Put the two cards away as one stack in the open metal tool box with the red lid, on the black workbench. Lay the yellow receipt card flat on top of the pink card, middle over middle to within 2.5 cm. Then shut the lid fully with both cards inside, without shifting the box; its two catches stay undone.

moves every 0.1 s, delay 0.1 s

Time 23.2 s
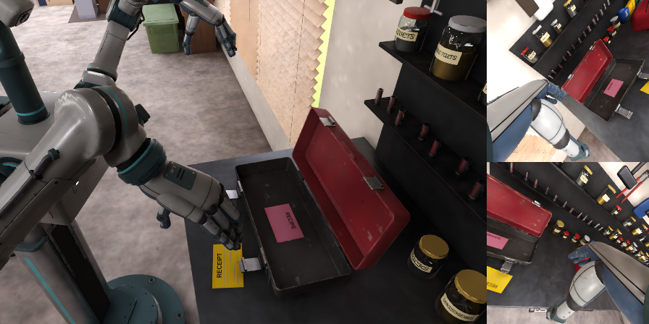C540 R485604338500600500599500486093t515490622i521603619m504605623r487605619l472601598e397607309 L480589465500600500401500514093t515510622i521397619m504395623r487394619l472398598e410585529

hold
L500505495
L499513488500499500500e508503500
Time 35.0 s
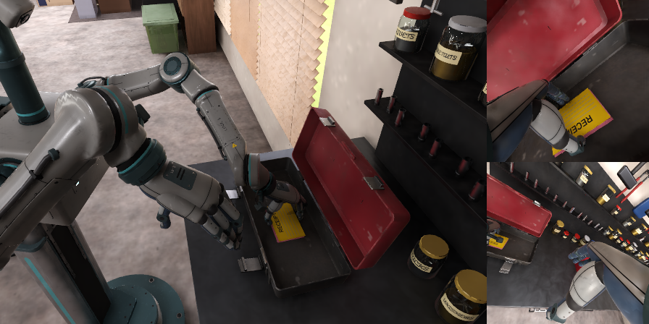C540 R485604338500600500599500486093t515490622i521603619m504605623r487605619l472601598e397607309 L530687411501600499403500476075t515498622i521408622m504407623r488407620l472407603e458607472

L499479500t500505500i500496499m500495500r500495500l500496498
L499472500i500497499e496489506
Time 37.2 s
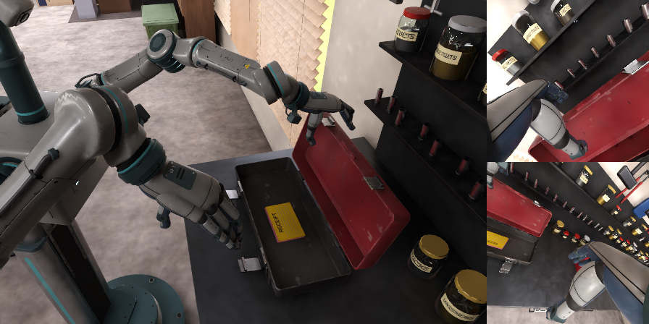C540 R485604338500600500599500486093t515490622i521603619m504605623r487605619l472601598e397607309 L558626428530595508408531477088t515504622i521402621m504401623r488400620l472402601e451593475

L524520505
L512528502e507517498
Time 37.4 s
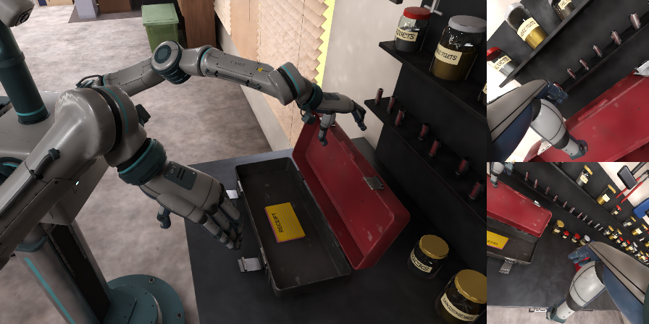C540 R485604338500600500599500486093t515490622i521603619m504605623r487605619l472601598e397607309 L565629430530595508408531477088t515504622i521402621m504401623r488400620l472402601e454599470

L505531500e506512505
L501528498t500496500i500504501m500505500r500504500l500504502e504508505
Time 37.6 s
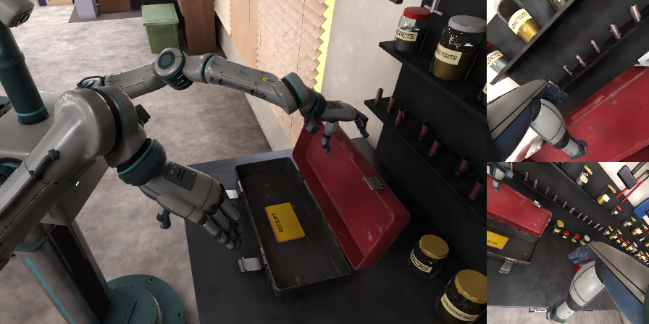C540 R485604338500600500599500486093t515490622i521603619m504605623r487605619l472601598e397607309 L567636430530595508408531477088t515504622i521402621m504401623r488400620l472402601e456603469

L494517492e500500503
L487504486t500496500i500504501r500504500l500504502
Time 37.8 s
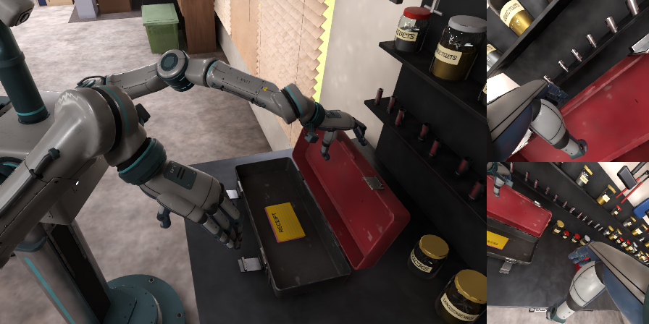C540 R485604338500600500599500486093t515490622i521603619m504605623r487605619l472601598e397607309 L567641430530595508408531477083t515502622i521404621m504403623r488402620l472404602e457605471

L481493483t500496500i500503501m500505500r500503500l500504502
L476489481t500496500i500499500m500500499r500499500l500504502
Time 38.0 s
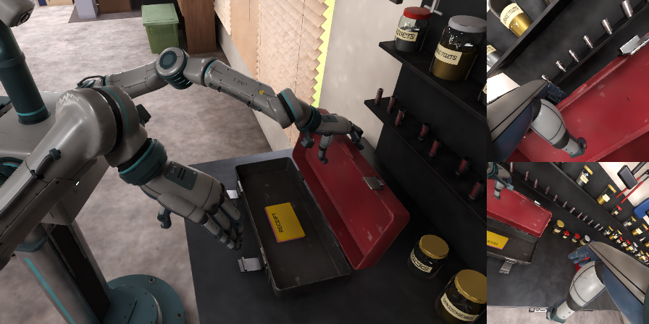C540 R485604338500600500599500486093t515490622i521603619m504605623r487605619l472601598e397607309 L564641427531595508408532477081t515500622i521403621m504405623r488404620l472407603e456603471

L471489481t500496500m500499500
L467490483t500497500m500499500
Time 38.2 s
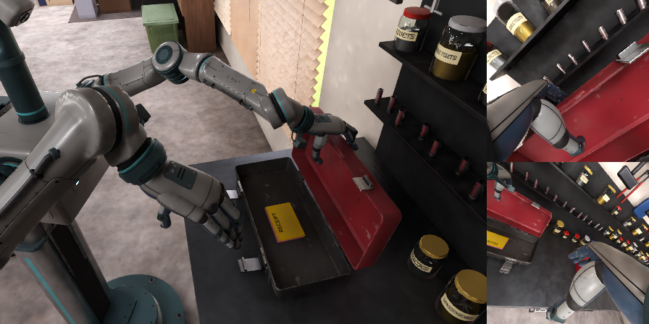C540 R485604338500600500599500486093t515490622i521603619m504605623r487605619l472601598e397607309 L558638423531595508408532477078t515497622i521403621m504405623r488404620l472410604e455600471

L464492488t500497500r500499500e489480512
L462495491t500499500i500502500m500502500l500499499e488481514
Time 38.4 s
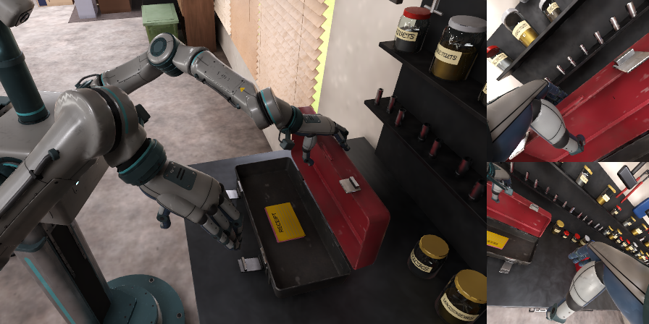C540 R485604338500600500599500486093t515490622i521603619m504605623r487605619l472601598e397607309 L551636419531595508408532477078t515496622i521402621m504404623r488403620l472410604e452595473

L461502492t500496500i500504501m500503500e488483512
L462510492t500497500i500503501
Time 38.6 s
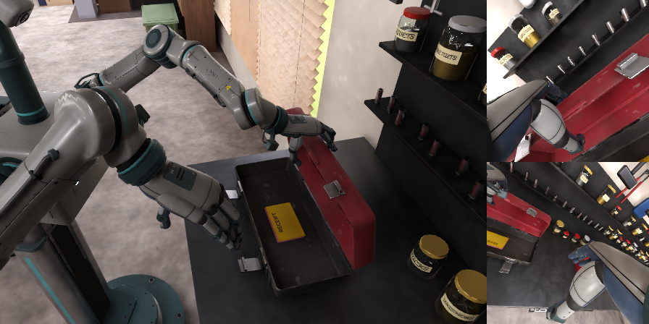C540 R485604338500600500599500486093t515490622i521603619m504605623r487605619l472601598e397607309 L542635417531595507408532477076t515495622i521403621m504405623r487402620l472410604e449590476

L466518492t500497500i500502501
L470524492501500499500t500509500i500499500m500497500r500501500l500495498
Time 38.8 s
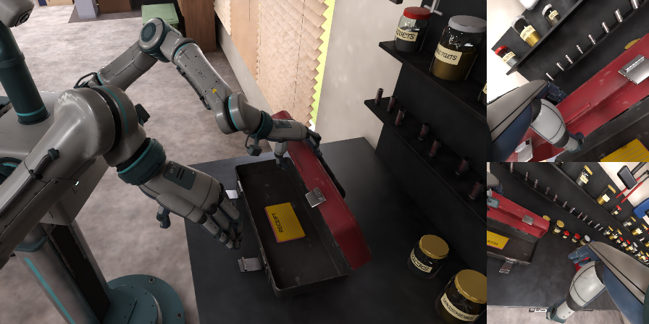C540 R485604338500600500599500486093t515490622i521603619m504605623r487605619l472601598e397607309 L534638415531595507408532477072t515492622i521405622m504407623r487402620l472409604e447587478

L472528491502500496500i500499500e496495495
L474530490502500493500t500509499i500497499m500495500r500499500l500495498e497497489
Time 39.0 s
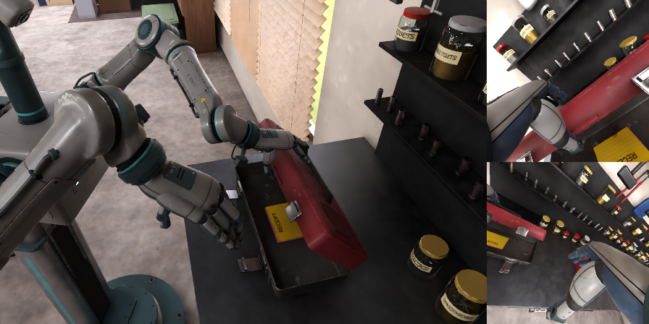C540 R485604338500600500599500486093t515490622i521603619m504605623r487605619l472601598e397607309 L527644414533594508409534478078t515498622i521405621m504405623r488403620l472407603e445585478

L478528490502500490500t500505499e497497482
L483525491503500489500t500504500m500497500r500498500l500498499e498499478
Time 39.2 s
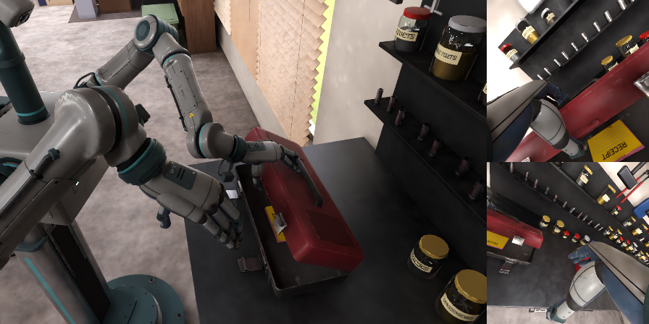C540 R485604338500600500599500486093t515490622i521603619m504605623r487605619l472601598e397607309 L522651412539591510411540478085t515503622i521403621m504403623r487402620l472404601e444584475

L486522492503500489500e498501476
L489519493503500490500i500499499r500498500l500499499e498503476
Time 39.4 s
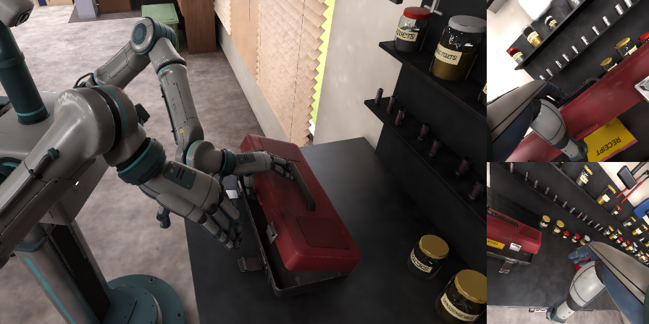C540 R485604338500600500599500486093t515490622i521603619m504605623r487605619l472601598e397607309 L519656410547587512415549479090t514506622i521402621m504401623r487401620l472403601e444584471

L490517494502500490500r500499500e498504477
L491515495502500492500
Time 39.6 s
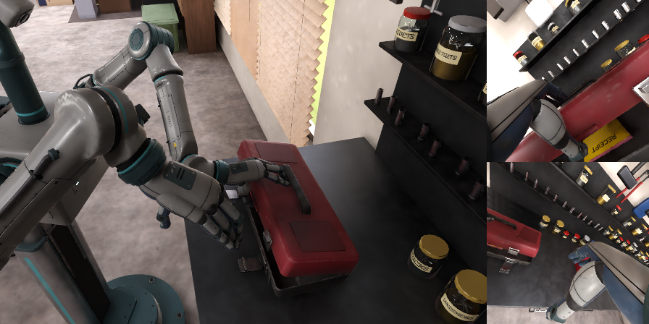C540 R485604338500600500599500486093t515490622i521603619m504605623r487605619l472601598e397607309 L516660408554583513419556481091t514507622i521402621m504401623r487400620l472402601e443584465

L493514497502500493500t502498500
L494513497502499494500
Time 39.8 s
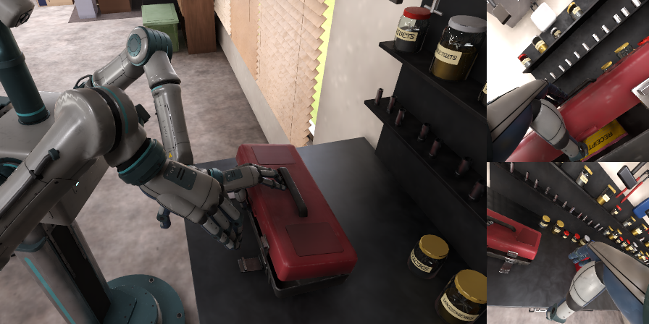C540 R485604338500600500599500486093t515490622i521603619m504605623r487605619l472601598e397607309 L515663407559579515423561482092t514507622i521401621m504401623r487400620l472402600e443585461

L495511497501500495500t502497500
L496509496501500495500e502507488
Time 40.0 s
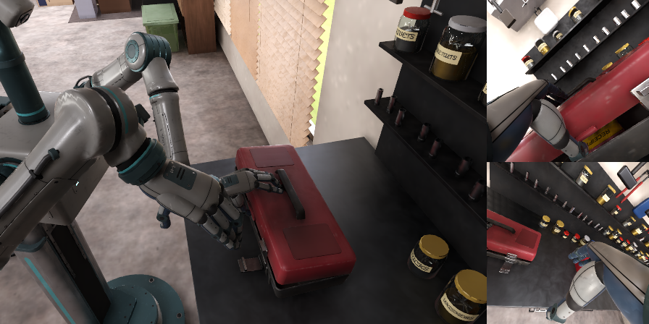C540 R485604338500600500599500486093t515490622i521603619m504605623r487605619l472601598e397607309 L514666407563576516426565482091t515507622i521401621m504401623r487400620l472402600e443587456

L496509498501500496500t501497500e507511494
L496510497501500497500e516518506
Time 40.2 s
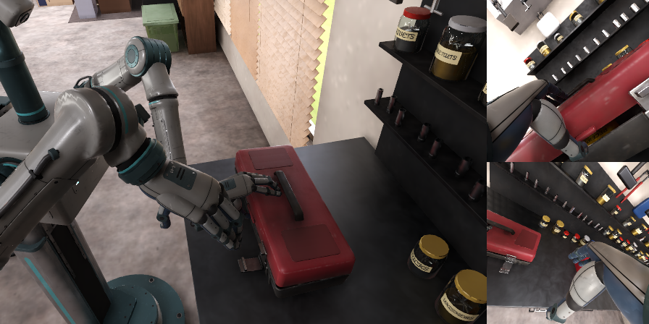C540 R485604338500600500599500486093t515490622i521603619m504605623r487605619l472601598e397607309 L513668406566574516428568483090t515506622i521401621m504401623r487400620l472402600e443588453

L493512491501502498500e537544531
L498507497500500497500t501497501e546568551
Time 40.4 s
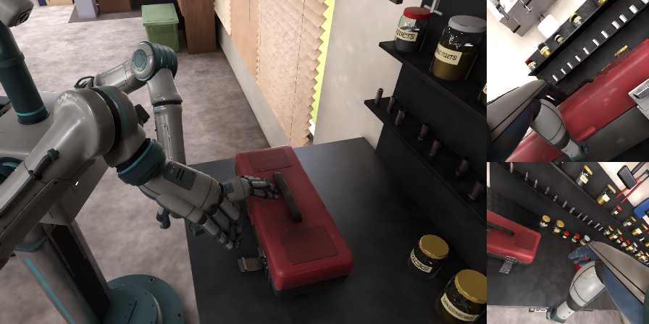C540 R485604337500600500599500486093t515490622i521603619m504605623r487605619l472601598e397607309 L512670405567572516430569484089t515505622i521401621m504401623r487400620l472402600e446592454

L504503508t500500501e528551539
L504501507500499499500t499501500e509520516
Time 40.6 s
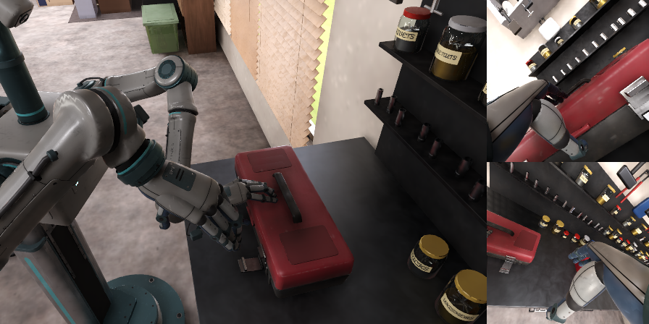C540 R485604337500600500599500486093t515490622i521603619m504605623r487605619l472601598e397607309 L512671405568571517431570483088t516504622i521401621m504401623r487400620l472402600e456606465

hold
hold
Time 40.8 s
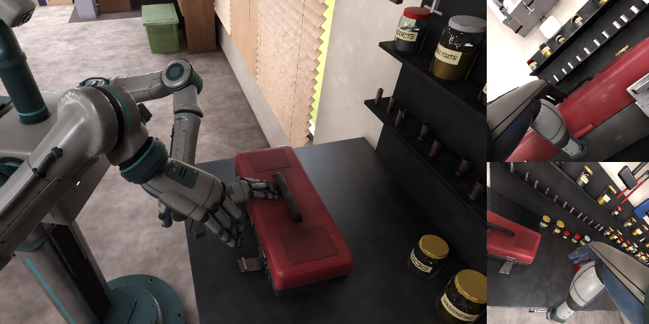C540 R485604338500600500599500486093t515490622i521603619m504605623r487605619l472601598e397607309 L512671406569571517431571483089t515504622i521401621m504401623r487400620l472402600e459611469

L500500500
hold
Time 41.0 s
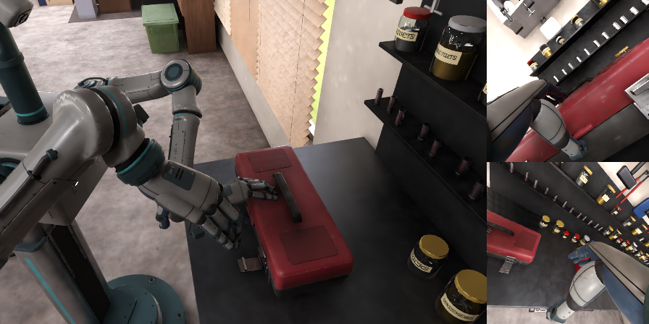C540 R484604337500600500599500486093t515490622i521603619m504605623r487605619l472601598e397607309 L512671406569570517432571484089t515505622i521401621m504401623r487400620l472402600e459611469

hold
L500500501
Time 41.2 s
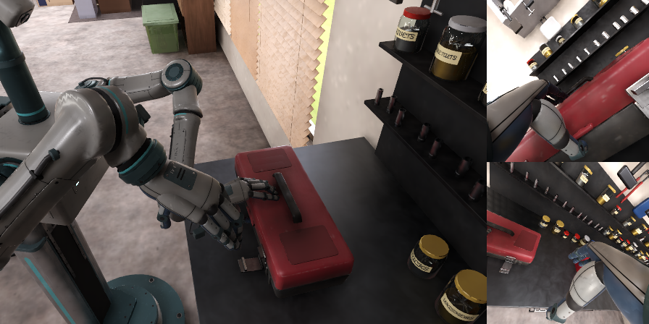C540 R485604338500600500599500486093t515490622i521603619m504605623r487605619l472601598e397607309 L512671406569571517431571483089t515505622i521401621m504401623r487400620l472402600e459611469

hold
hold
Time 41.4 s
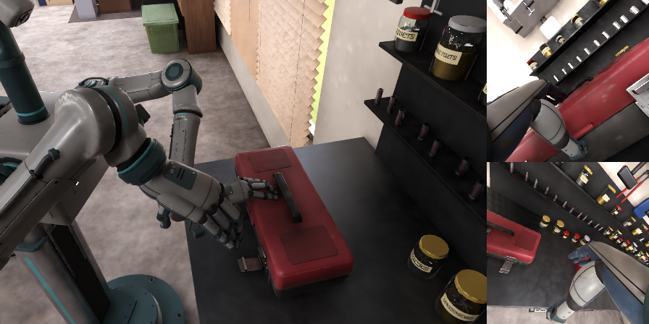C540 R485604338500600500599500486093t515490622i521603619m504605623r487605619l472601598e397607309 L512671406569570517431571483089t515505622i521401621m504401623r487400620l472402600e459611469

hold
L499497500499500502500t500502500i500498499m500497500r500498500l499498499
L498493500499500505500t500504500i500496499m500495500r500497500l499497498
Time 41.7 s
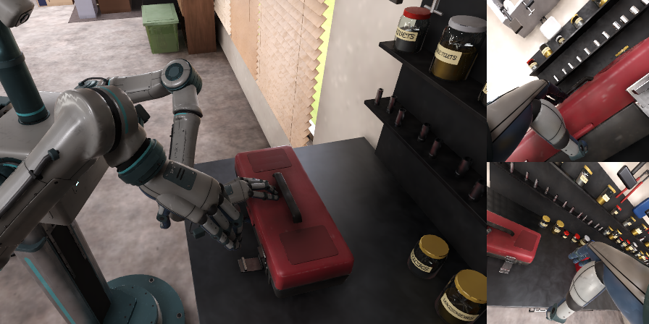C540 R485604338500600500599500486093t515490622i521603619m504605623r487605619l472601598e397607309 L512671406569571517431571483089t515505622i521401621m504401623r487400620l472402600e459611469

L500487500498500508500m500496500r500497500
L502483501497500511500t500503500m500497500r500497500l500498499
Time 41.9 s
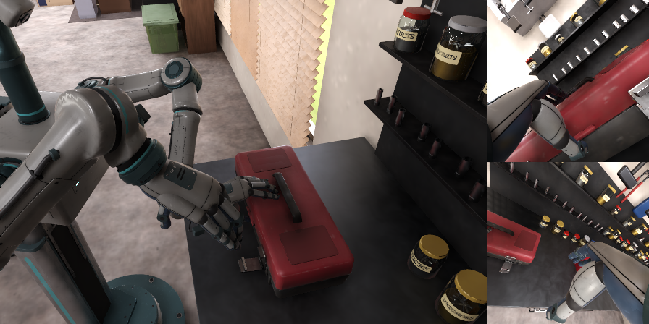C540 R485604338500600500599500486093t515490622i521603619m504605623r487605619l472601598e397607309 L512670406566573516429568483093t515507622i521399620m504398623r487398620l472400600e458610470

L503476503497500514500e497489520
L505471503497500516500t500501500i500499500e496490522
